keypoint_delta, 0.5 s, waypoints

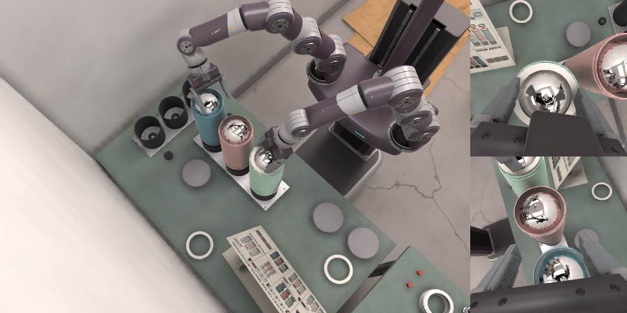R -109 1149 620, 31 83 -47, -84 0 -55, 88. L 52 1191 439, -40 91 -11, -26 0 97, 85. Base. Camera 1574, -4 94 35, 100 4 0

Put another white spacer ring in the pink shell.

R501499500500500500500500500 L552483448499500477505500510 B500500500
